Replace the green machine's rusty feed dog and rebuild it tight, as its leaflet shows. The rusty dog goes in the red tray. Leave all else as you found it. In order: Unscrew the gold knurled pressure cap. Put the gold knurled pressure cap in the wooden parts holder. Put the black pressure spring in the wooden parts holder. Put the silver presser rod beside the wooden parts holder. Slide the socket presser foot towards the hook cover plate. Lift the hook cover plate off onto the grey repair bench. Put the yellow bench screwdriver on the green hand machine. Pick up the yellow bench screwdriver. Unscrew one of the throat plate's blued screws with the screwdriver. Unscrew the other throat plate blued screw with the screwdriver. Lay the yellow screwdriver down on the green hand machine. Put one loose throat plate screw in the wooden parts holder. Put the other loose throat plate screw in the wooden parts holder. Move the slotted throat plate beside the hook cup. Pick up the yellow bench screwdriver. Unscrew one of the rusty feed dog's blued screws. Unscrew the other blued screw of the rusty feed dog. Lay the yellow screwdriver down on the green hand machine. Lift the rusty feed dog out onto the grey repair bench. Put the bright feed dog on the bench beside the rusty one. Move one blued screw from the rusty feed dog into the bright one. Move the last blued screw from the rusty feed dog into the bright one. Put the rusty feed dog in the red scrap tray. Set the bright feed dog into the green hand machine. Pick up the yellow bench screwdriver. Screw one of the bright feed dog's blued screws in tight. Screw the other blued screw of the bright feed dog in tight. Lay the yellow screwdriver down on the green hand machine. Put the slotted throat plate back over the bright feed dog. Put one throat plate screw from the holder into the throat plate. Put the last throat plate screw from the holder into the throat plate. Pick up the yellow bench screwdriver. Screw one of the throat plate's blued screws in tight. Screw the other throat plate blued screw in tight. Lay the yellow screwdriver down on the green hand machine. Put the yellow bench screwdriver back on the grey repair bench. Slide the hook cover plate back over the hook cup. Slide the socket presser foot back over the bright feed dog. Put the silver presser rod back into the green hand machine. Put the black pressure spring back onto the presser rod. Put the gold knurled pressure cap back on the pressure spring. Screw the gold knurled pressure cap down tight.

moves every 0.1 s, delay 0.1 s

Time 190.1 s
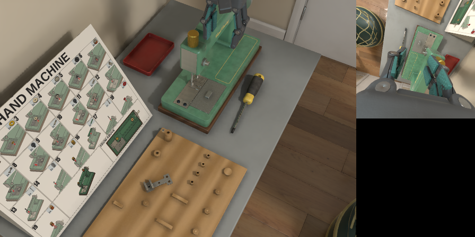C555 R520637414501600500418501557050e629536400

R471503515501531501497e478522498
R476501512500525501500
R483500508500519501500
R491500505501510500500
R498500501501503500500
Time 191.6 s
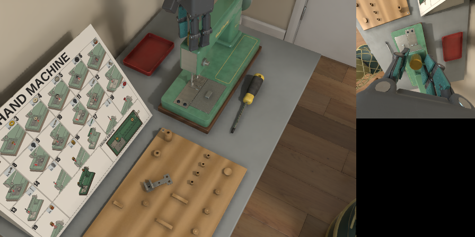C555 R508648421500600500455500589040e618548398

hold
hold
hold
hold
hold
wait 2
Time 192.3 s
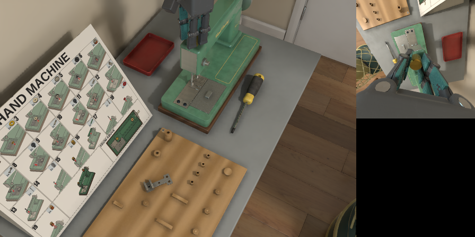C555 R507648421500600500455500589024e618548398

hold
hold
R500499500500500500490
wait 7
R500499499
hold
hold
R500498500499489500500
R501498500499475500500
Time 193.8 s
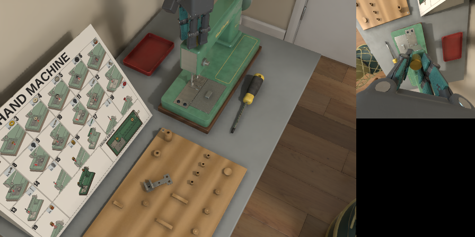C555 R507648421501600500448500586024e618548400

R501498500499462501500
R501498500499453501500e504496530
R501498500499449500500
R501498500499448500500
R501498500499447500500
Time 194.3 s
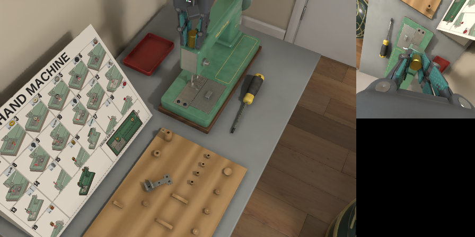C555 R507648421500600501401500515023e619547413

R501497500499448500500e503503534
R501497500499449500500
R502497500499448500500
R502497500499448500500
R502497500499448500500e501509531
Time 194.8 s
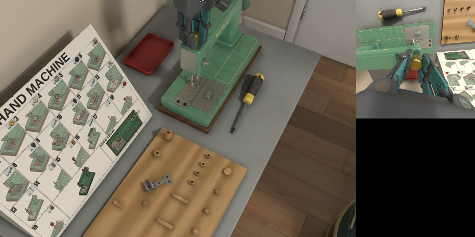C555 R507648421499600501435500424023e620549429

R502497500499449500500
R502497500499448499500
R502497500499448499500
R502497500499448500500e500513527
R502497500499448500500
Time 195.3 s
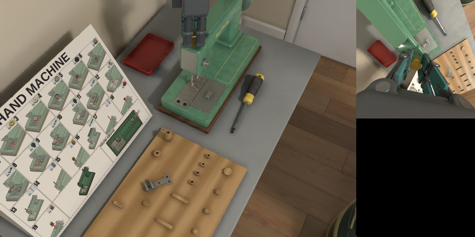C555 R507648421499600501529501404023e620556443

R502496500499449500500
R502496500499449500500e499515523
R502496500499448500500e498517523
R502496501499448499500e499516519
R502496501499448500500e498514516
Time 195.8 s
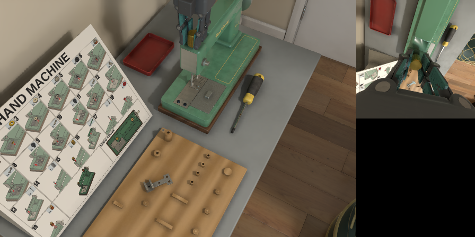C555 R507648421500600500596500473023e620564455

R502496501500449500500e499514516
R502496501500449500500e498515514
R501496501500448500500e498515513
R501496501500450500500e498514512
R501496501499458500500
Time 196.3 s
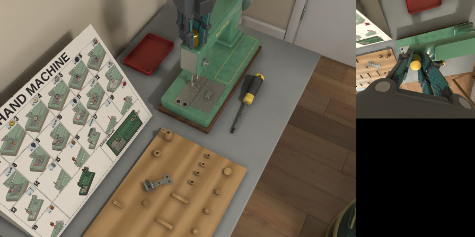C555 R507648421500600500576500565023e619572462

R501496501500470500515
R502496501500484500512
hold
hold
R499501499500502500500
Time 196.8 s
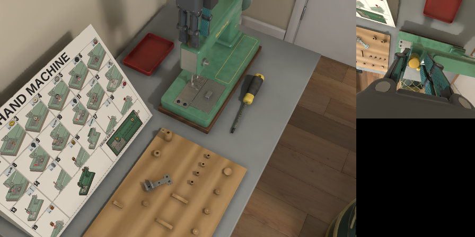C555 R508647421500600500554500584035e619574464

R499501498500512500500
R500500498500524500500
R500499498500537500500e501491493
R501499500500547499500
R501500501500551499500
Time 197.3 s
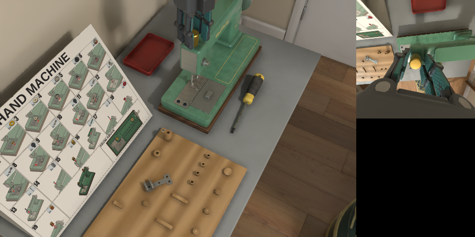C555 R508647421500600500590500543035e619570460

R500499500501552500500e502486487
R500499499501552500500
R500500499500552500500
R500500500500552500500e502486484
R500499499500552500500
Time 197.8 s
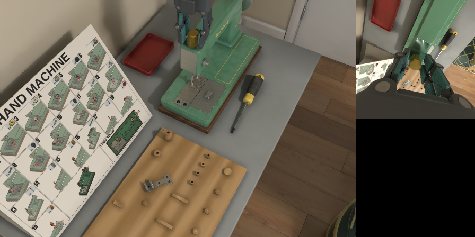C555 R507647421500600500585500447035e620561452

R501499500500551499500
R501499500501551499500e500487481
R500500499501552500500
R500500499500552500500
R500499500500552500500
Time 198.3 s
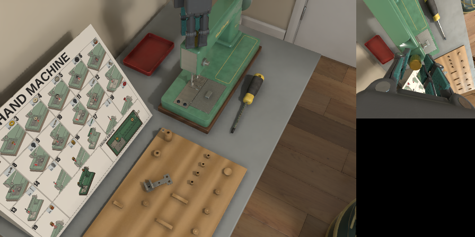C555 R508647421500600500501500400035e621554441

R500500500501552500500e500490477
R500500499500552499500
R500500500500551499500
R500499500501551500500
R500499499501552500500
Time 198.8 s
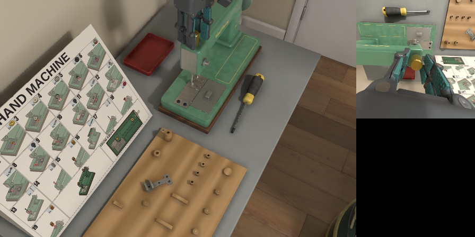C555 R507647421500600500416500445035e620549426

R501500499500552500500e498495473
R500500500500551500500
R500500501500551499500
R500500499501551499500
R500501499501552500500e497500471
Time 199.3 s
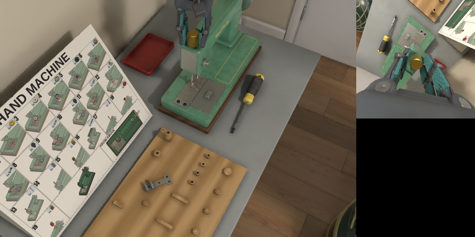C555 R508647421500600500409501541035e619547410

R500500500501550500500
R500499501500541500500
R500500500500530500500
R500500499500516500500
hold
